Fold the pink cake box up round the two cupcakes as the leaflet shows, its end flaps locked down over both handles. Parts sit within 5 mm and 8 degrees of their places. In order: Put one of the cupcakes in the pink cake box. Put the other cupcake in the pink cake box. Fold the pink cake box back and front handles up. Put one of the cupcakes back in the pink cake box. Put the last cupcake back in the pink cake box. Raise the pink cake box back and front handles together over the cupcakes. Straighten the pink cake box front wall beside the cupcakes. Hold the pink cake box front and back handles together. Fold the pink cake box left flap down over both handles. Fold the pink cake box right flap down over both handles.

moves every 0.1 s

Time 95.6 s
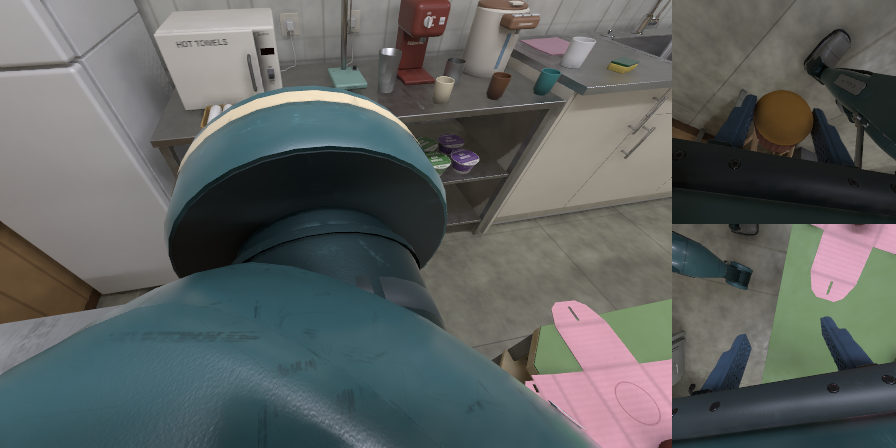C548 R596571203488598515581500559077e570513128 L483712322475593474568498426058e515587346 E580549

B500484454
B500488466
B500493479
hold
hold
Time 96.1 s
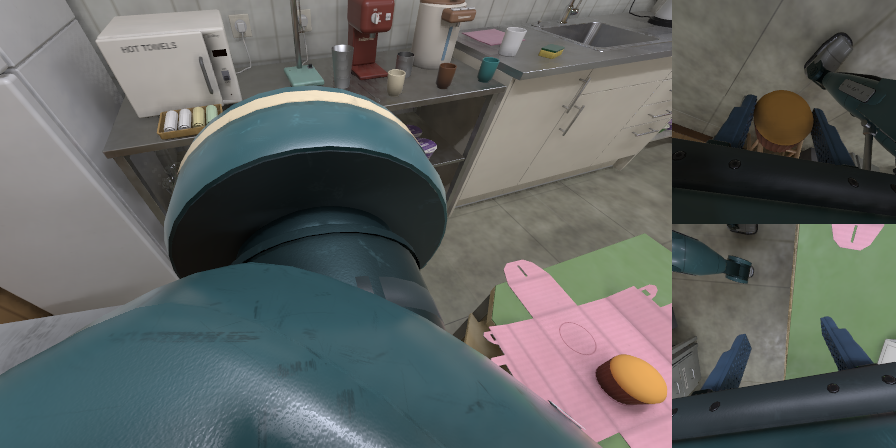C548 R596571204488598515581500559077e571513128 L483712323475593475568498426058e515587347 E580549

hold
hold
hold
hold
hold
E491500
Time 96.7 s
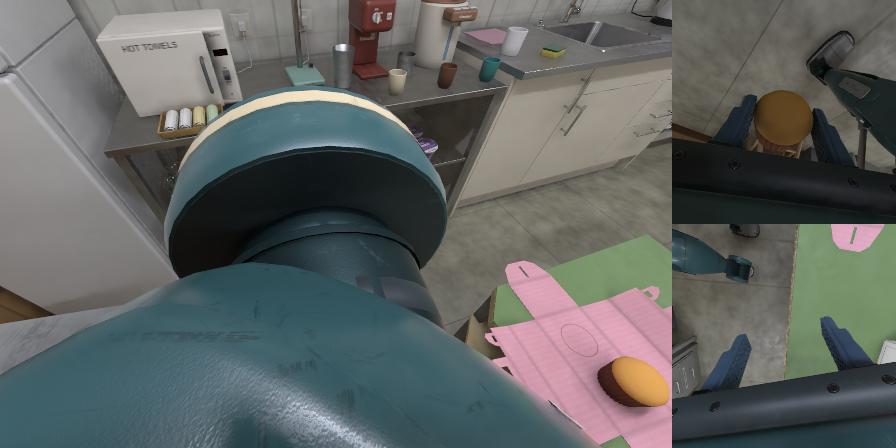C548 R596571203488598515581501559077e571513128 L483712322475593474568498426058e515587346 E580549

E469500
E438500
E406501
E379501
E361501
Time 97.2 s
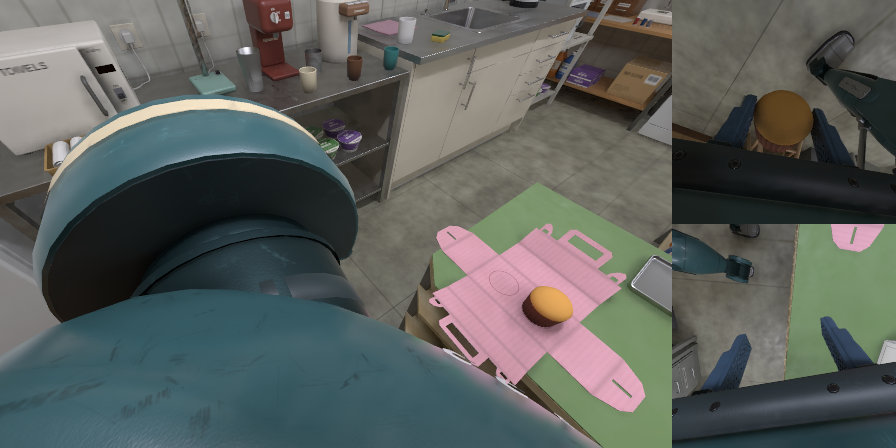C548 R601571239484598510555501584077e604513159 L453712310485593467589498455058e475587344 E559549

E354501
E359501
E376501
E403501
E438501
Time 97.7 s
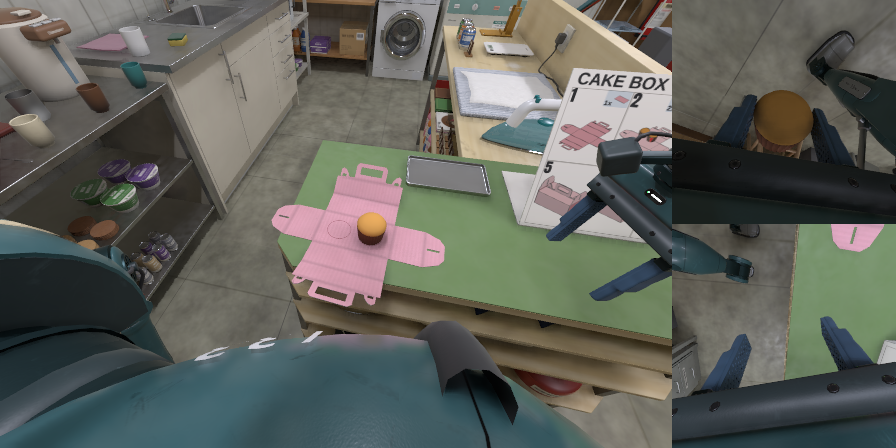C549 R573571304481598497486501599077e628513246 L415712260511593466597498525058e409587299 E518549

hold
hold
hold
hold
hold
hold
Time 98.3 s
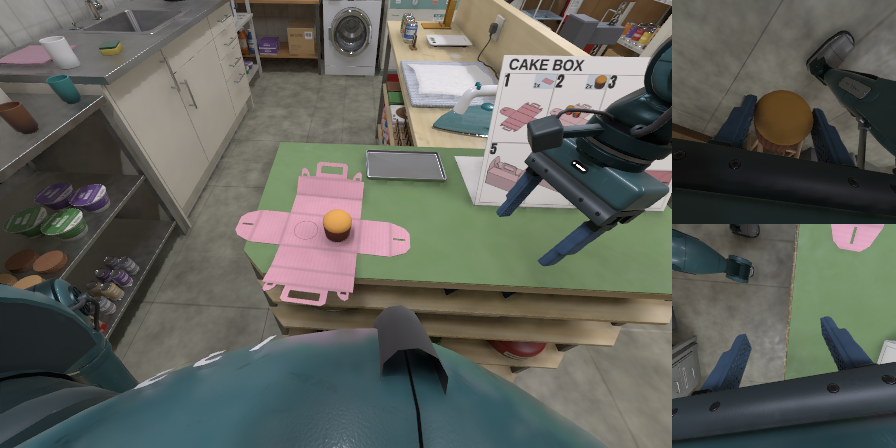C549 R565571312482598495475501597077e626513259 L413712250514593467594498535058e402587289 E512549

L490499505501501503500
L479498512503502507500
L471495524506504510500e488488501
L468492536507507511500e483484500
L470489544507509511500e484482502
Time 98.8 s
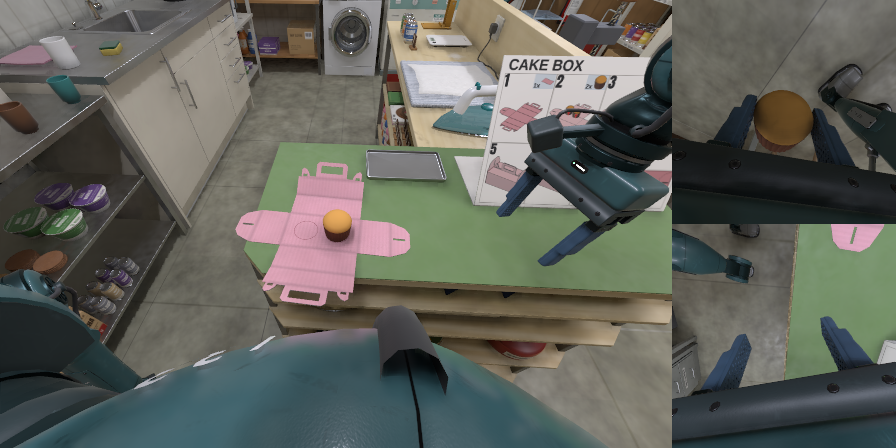C549 R565571312482598495475501597077e626513259 L399709263497597475596510528058e397582289 E512549

L476486547506510509500e486482503
L482482550505510508500e487480504
L487478549503511507500e487480503
L492476548501512505500e487481501
L496474545500512503500e488482499
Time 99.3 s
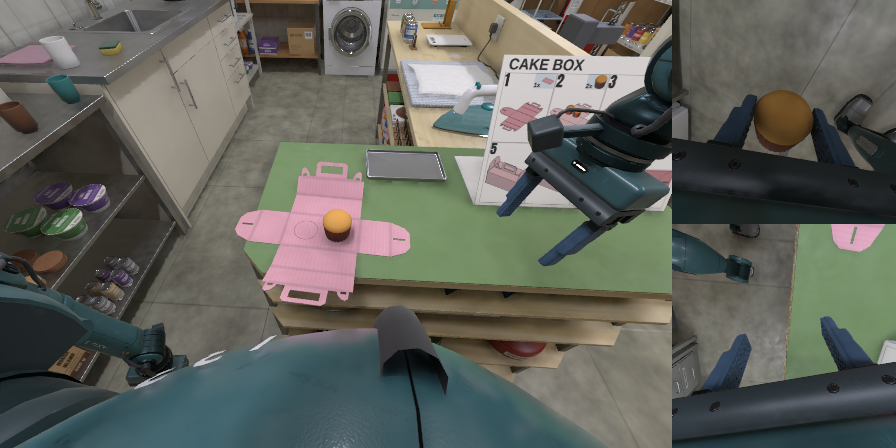C549 R565571312482598495475501597077e626513259 L392697290481597484597521508058e390571291 E512549

L501472544499512501500
L504471543498513500500
L507470541498514498500
L509468538497514496500
L513466536497514495500
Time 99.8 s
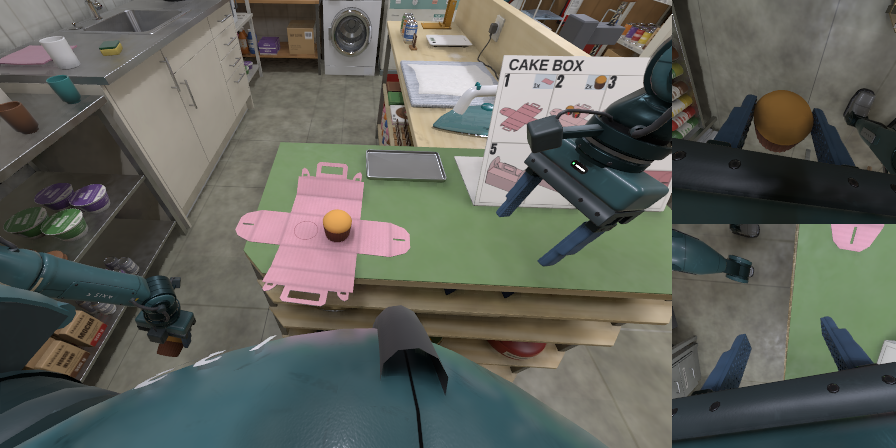C549 R565571312482598495475501597077e626513259 L395681313480597485597517483058e386560294 E512549

L516464535497515494500
L518464533497516492500
L517464530497516491500
L517464527498516491500
L518464523498516491500
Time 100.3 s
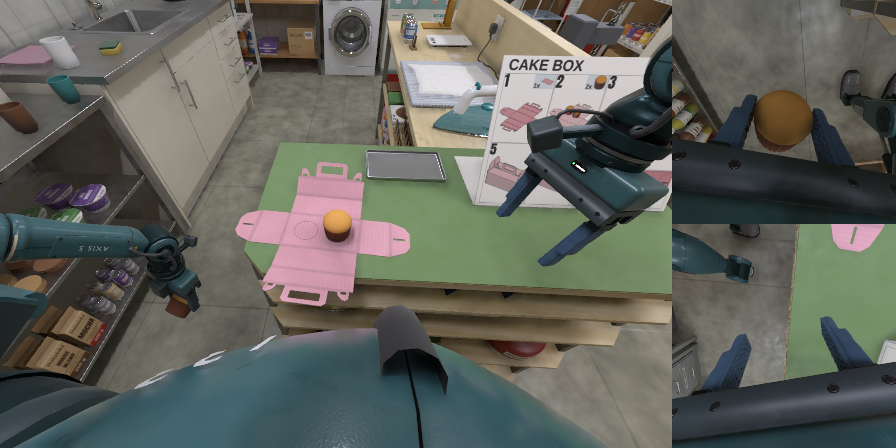C549 R565571312482598495475501597077e626513259 L405661330491599485589501454058e383551294 E512549

L518464521499516491500
L517463521500516491500
L516464519501516491500
L516465517501517492500e498487500
L517466515501517492500
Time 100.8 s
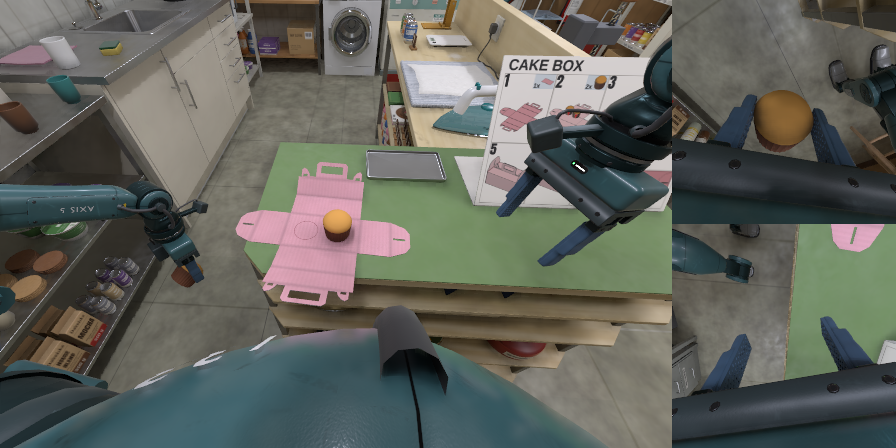C549 R565571312482598495475501597077e626513259 L415641341503599487569489428058e381544293 E512549

L516466513502516491500
L515467511502516491500
L515466509503516492500
L514466508503516493500
L513466507504516493500
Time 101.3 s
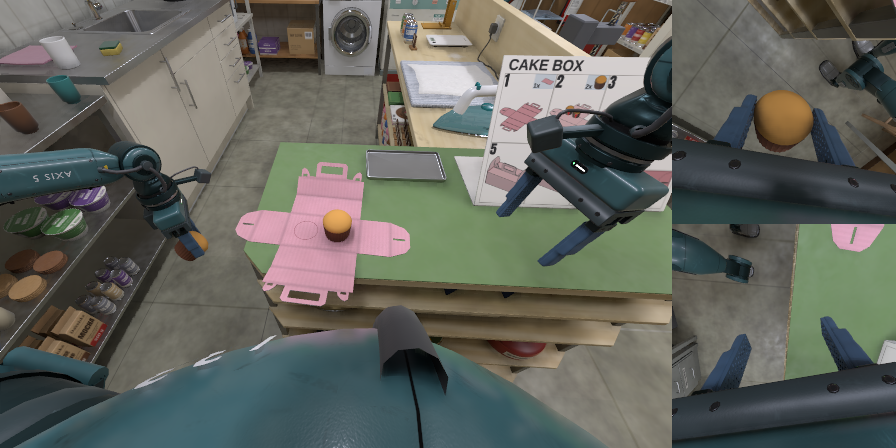C549 R565571312482598495475501597077e626513259 L423622346514598490541484410058e379539290 E512549

L512467505504516492500
L512468503504516492500
L512468503505516493500
L512469502505516493500
L511470500505516494500
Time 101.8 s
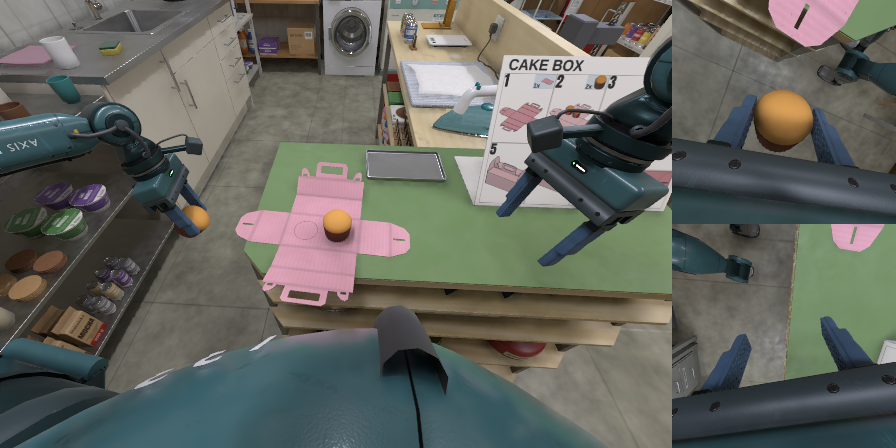C549 R565571312482598495475501597077e626513259 L430604348525596493510490401058e377537287 E512549

L510470499506517494500
L509470498506517494500
L511472498505515493500
L522483500502509489500
L533494501499503484500
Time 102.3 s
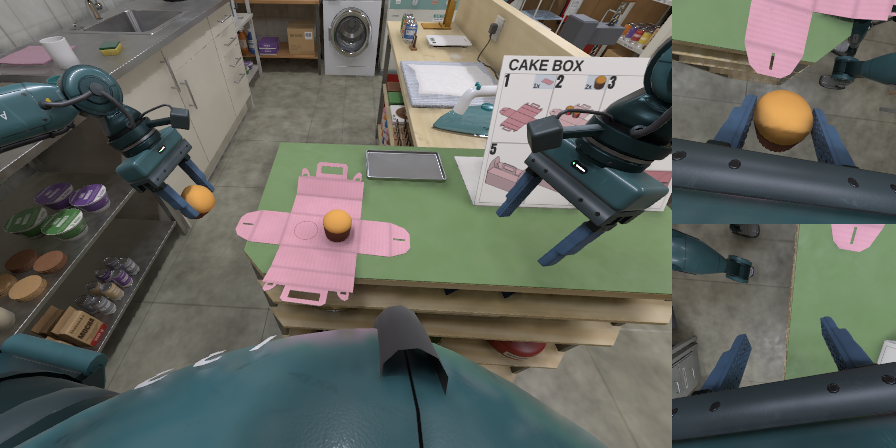C549 R565571312482598495475500597077e626513259 L440591347539592493484499401058e376535286 E512549

L539500501498500481500e503501508
L539500500498499481500e504502509
L539499500498499481500e505504509
L539498501497500481500
L539498501497500481500
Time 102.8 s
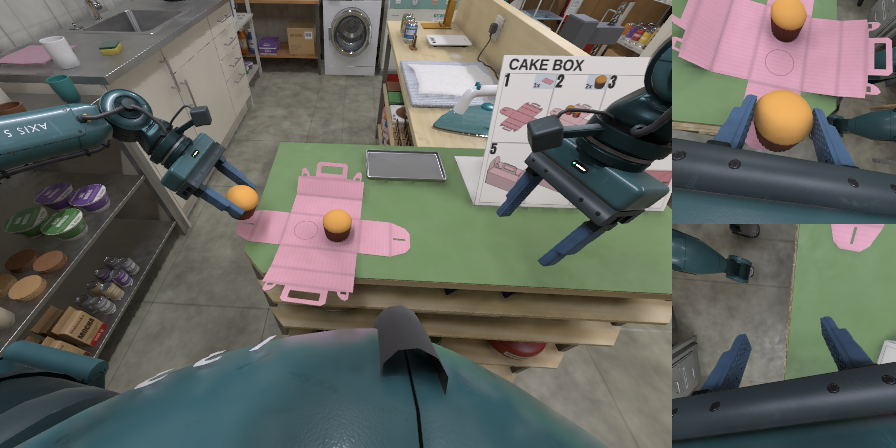C549 R565571312482598495475501597077e626513259 L462590348569572489484500401058e379537291 E512549

L537499501497499482500
L537499501498499482500
L537500501498500482500
L535508499499500488500
L533517497499500495500
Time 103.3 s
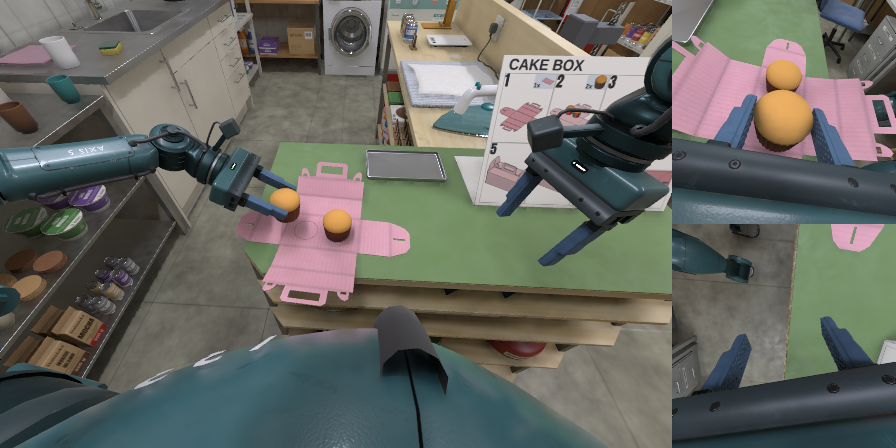C549 R565571312482598495475501597077e626513259 L482592348586549487485500401058e385544298 E512549

L526518497500500498500
L518515498e509504510
L509509499e505499506
Le501500501
hold
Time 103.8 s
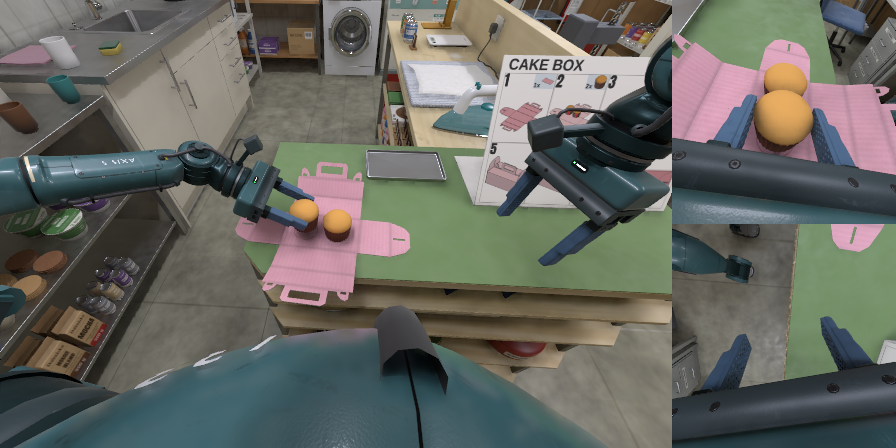C549 R565571312482598495475500597077e626513259 L489597347587548487485501401058e389547302 E512549

hold
hold
hold
L499506500
L499512500
L500513500
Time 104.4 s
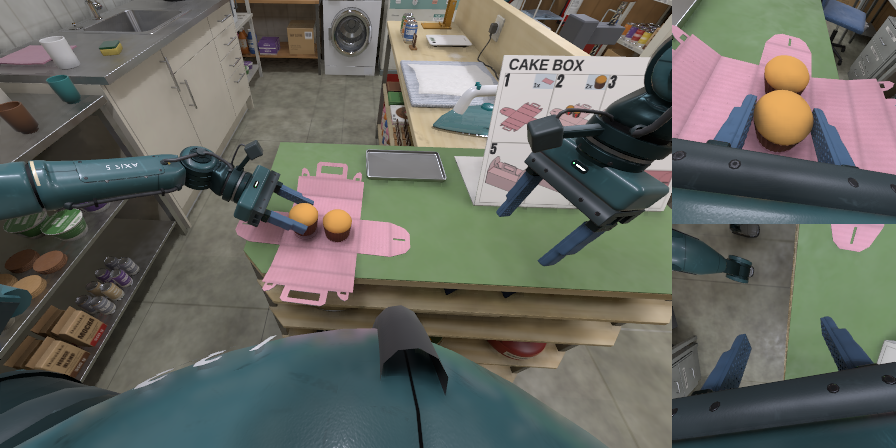C549 R565571312482598495475501597077e626513259 L489601347587548487485501401058e389548302 E512549

L500510500500500500518
L500505499
hold
hold
hold
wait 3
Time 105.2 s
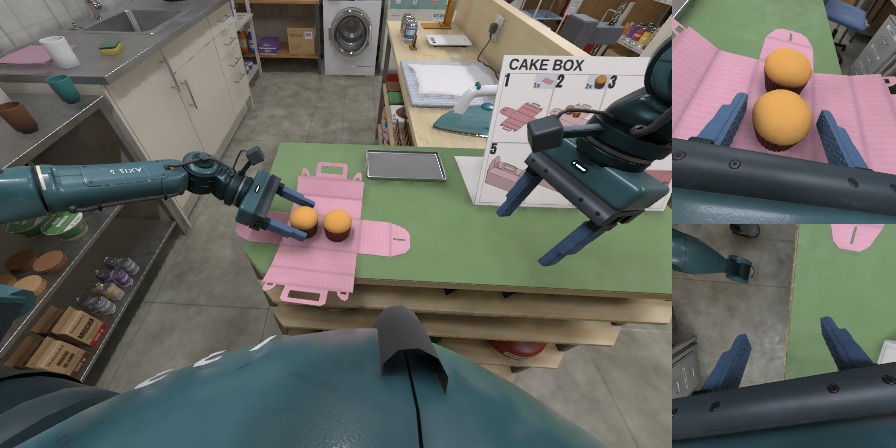C549 R565571312482598495475501597077e626513259 L489603347586548487485501401076e390549303 E512549

R491502499500501499505 L498492501
R481504498500503499507 L495482501
R469506498500505498500 L493472503
R460509497500507497505 L495466507500500501500
R454510497500508496500e473486533 L505472519499500504500
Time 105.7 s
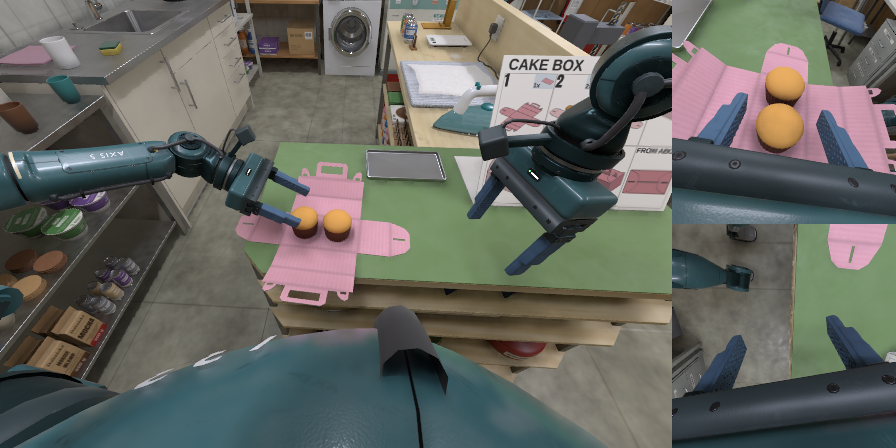C549 R553574311485599496483501598089e620510268 L486591348586549487485501401076e387545301 E512549

R452511497501508497506e467485534 L515483531499500507500
R453511498501507497500e463487534 L522492536499500508500
R454511497500507497505e459490533 L524496536499500508500
R452510497500508497500 L524497538500500508500
R451509497500508497505 L522499539500500508500e544492528
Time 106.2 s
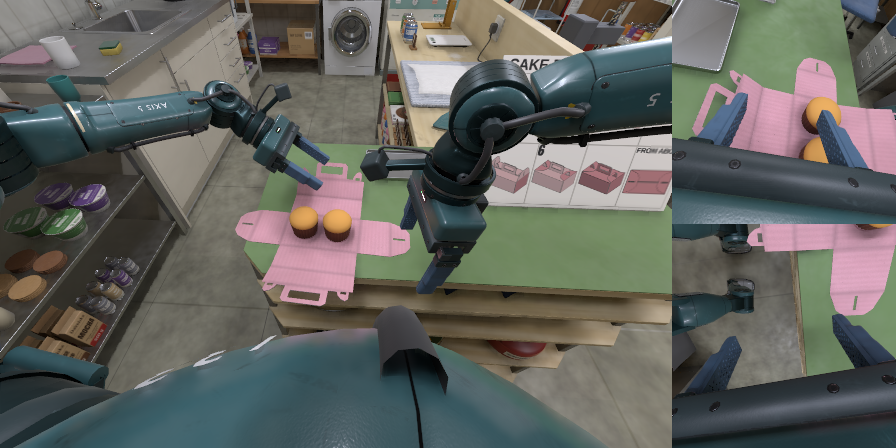C549 R526580309492600498497502600100e598504287 L497586367578560485484496401076e405541317 E512549

R451509496500508497500 L518506537499500506500e544497523
R451511496501508497505 L513513533500500504500
R453516498501507497500 L508515524
R458522500500507497500 L504514515
R469530501 L501508508
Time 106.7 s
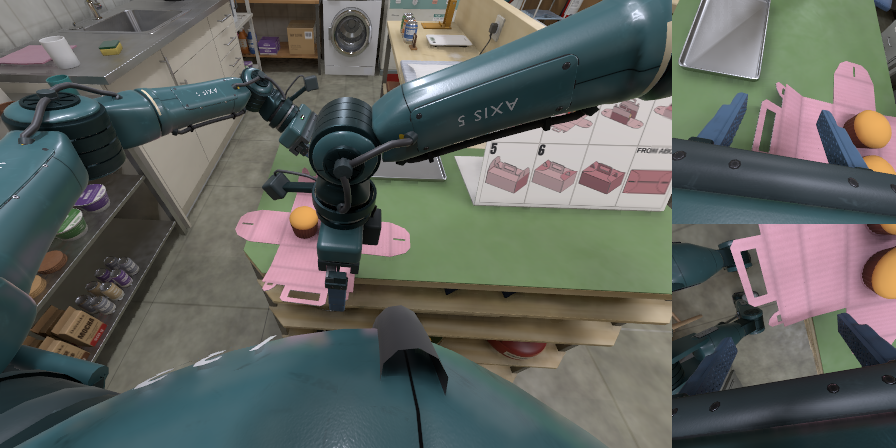C549 R500588308498600499512501599110e569505299 L504592382574565484484495401076e424542325 E512549

R480536502
R489531503 L500500500
R494522502e489509504
R498511501e494502501
Re499501500
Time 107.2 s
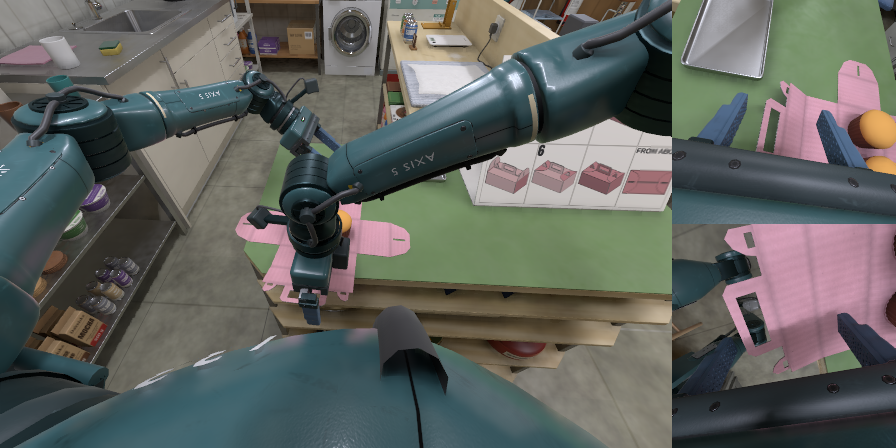C549 R494602308498600499513501599110e560512302 L504593383574565485484495401076e424543325 E512549

hold
hold
hold
hold
Re504506502
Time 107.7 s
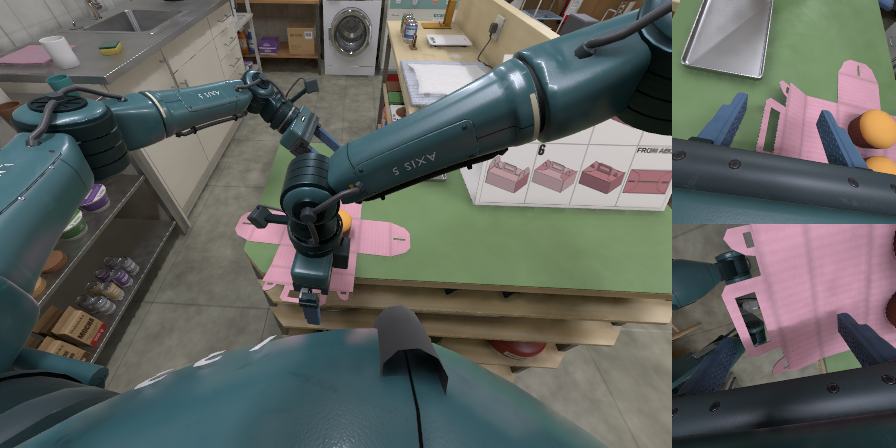C549 R494602309498600499513501599110e560512302 L504592383574565485484495401076e424543325 E512549

Re510519505
Re513528506
Re513534506
Re513533504
Re509534503
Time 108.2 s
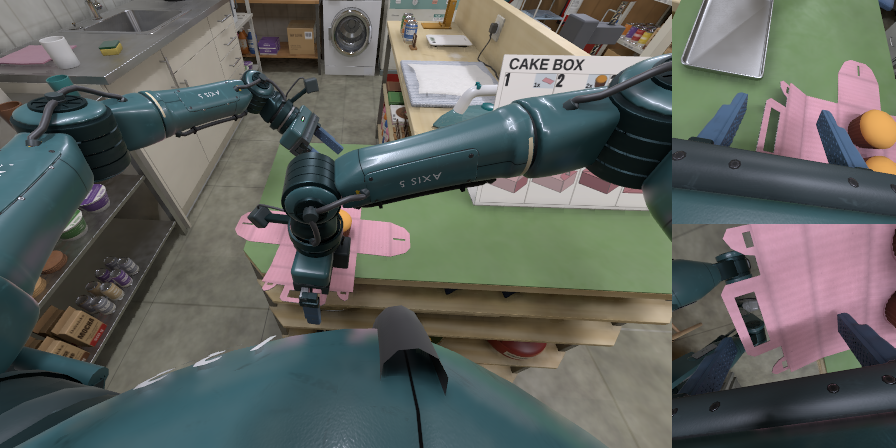C549 R494602309498600499513501599110e567526305 L503593383574565485484495401076e424543325 E512549

Re507533502
hold
hold
hold
hold
hold
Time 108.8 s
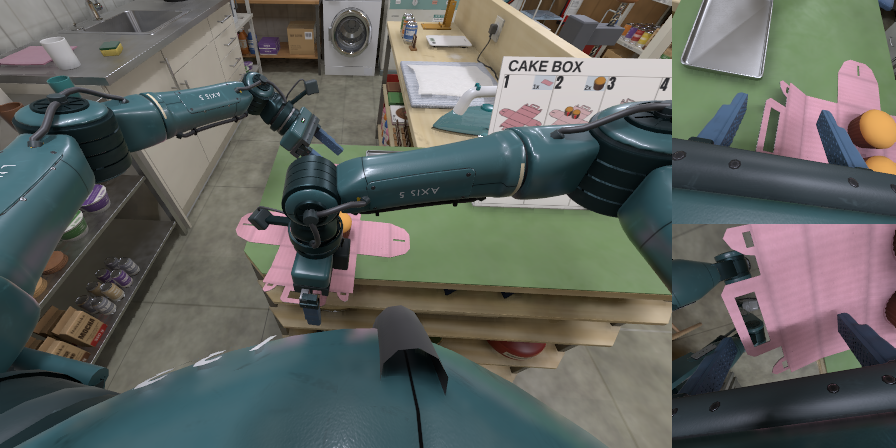C549 R494603309498600499513501599110e568535305 L504593383574565485484495401076e424543325 E512549

R499507500 L499508499500499500500
R499514500 L498514496
R499515500 L497514493
R500511500 L498509493
R500508500 L499504495
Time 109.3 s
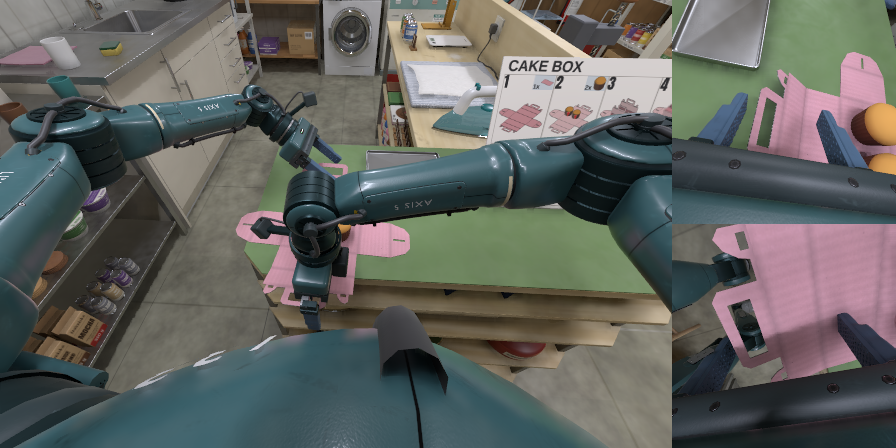C549 R494608309498600499513501599110e568538305 L503598381574565486485495401076e422546324 E512549

R500507500 L500501498
hold
R500503500
hold
hold
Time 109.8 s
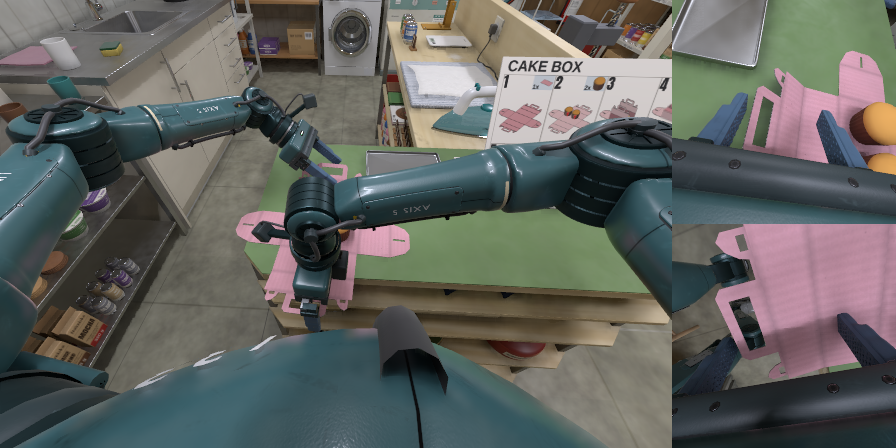C549 R493610309498600500513500599110e567539306 L503599380574565486485495401076e421546324 E512549

hold
hold
L499501501
R501502500499500500500
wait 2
L500499497
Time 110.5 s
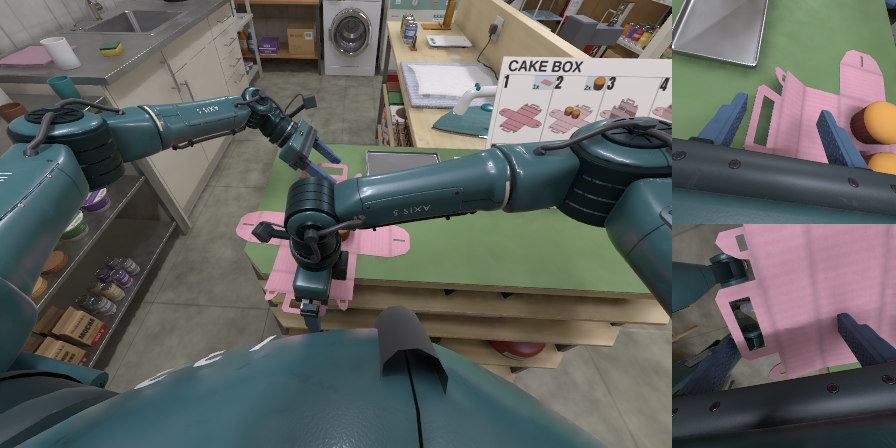C549 R494610309498600500513500599110e567539306 L502599380574565486485495401076e421546324 E512549

R501503501 L499497494
L499491491
L499484489500500500494
L498482487
L498484486501500500486
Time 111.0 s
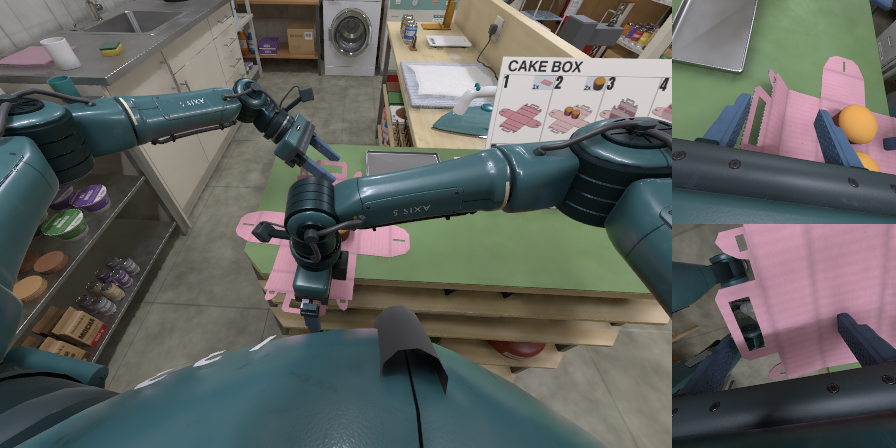C549 R494610309498600500513500599109e567539306 L502592374574566486486496401066e415542322 E512549

L498485485
L498487485501501499483
L499489488502500499500
L499492491502500500470
L499495494
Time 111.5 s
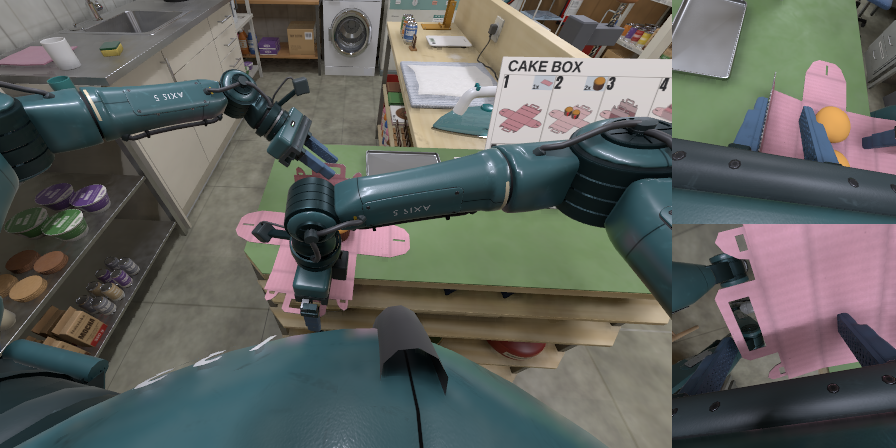C549 R494610309498600501513500599109e567539306 L501586368575566489486499401031e407538318 E512549

L500497496501500500500
hold
hold
hold
L500501503500500499489
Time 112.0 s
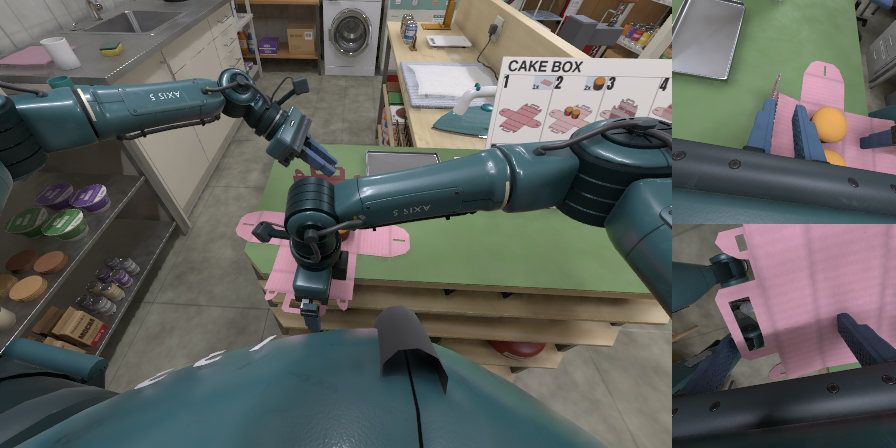C549 R494610309498600501513500599109e567539306 L501585367575566489486500401020e406537318 E512549

L500501505500500499480
L500501505
L500500503
L500499501
L500497499
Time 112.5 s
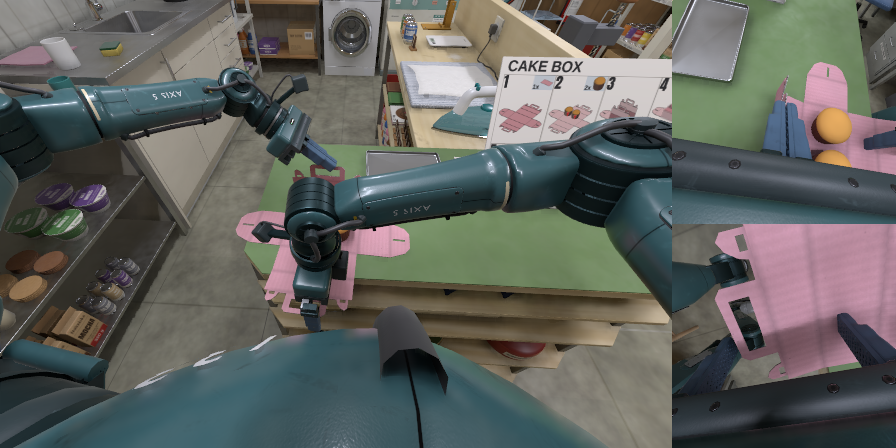C549 R494610309498600500513500599109e567539306 L501585369575565490486501401000e407538318 E512549

L500495496
L499495493
L498496490499500501500
L498496489
L498497488
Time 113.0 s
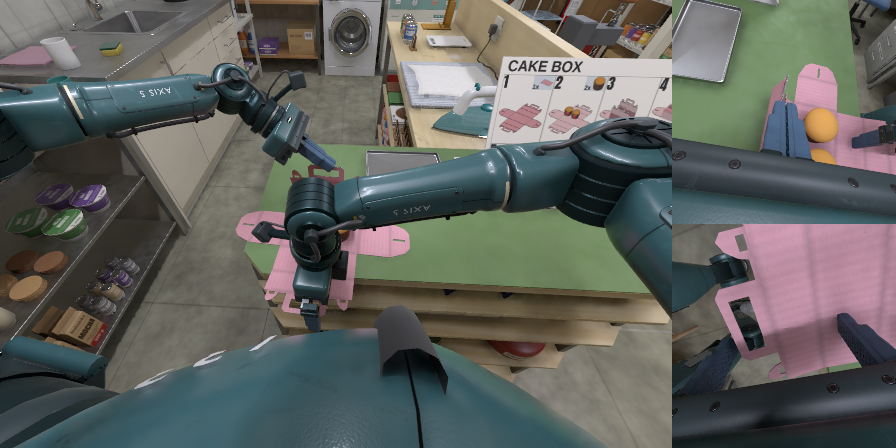C549 R494610309498600500513500599109e567539306 L500582364575565490486501401000e404536317 E512549

Re501503500 L498499487e492494495
L498501487
L498501489
L499501493
hold
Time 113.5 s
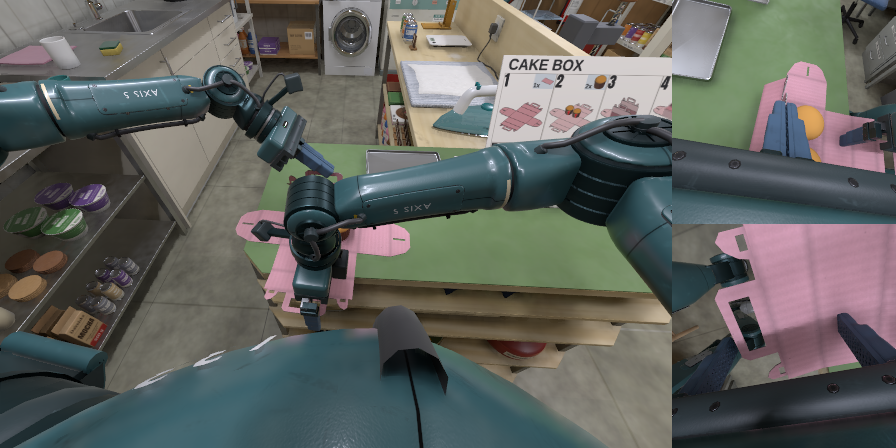C549 R494609309498600501513500599109e567539306 L500581358575565490486501401000e400534314 E512549

hold
hold
L499501496
L499502492
L499503489
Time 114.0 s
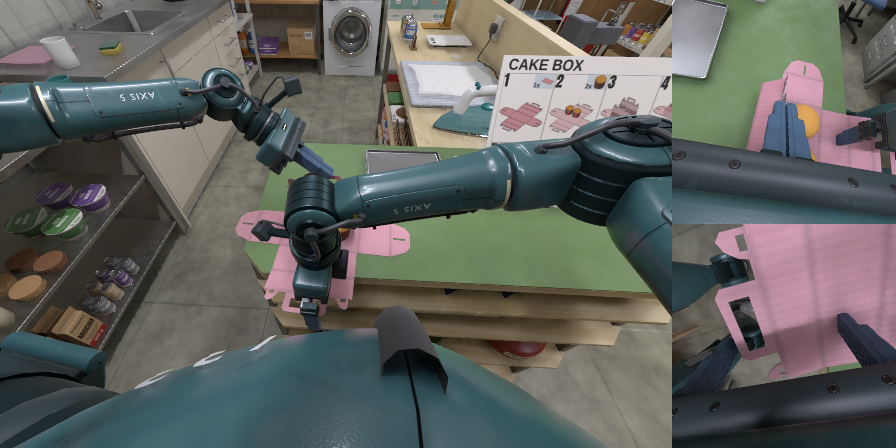C549 R494609309498600500513500599109e567539306 L499581356575565489486501401000e399534313 E512549

L499504488
L498505488
L498505489
L498506490
L498506491
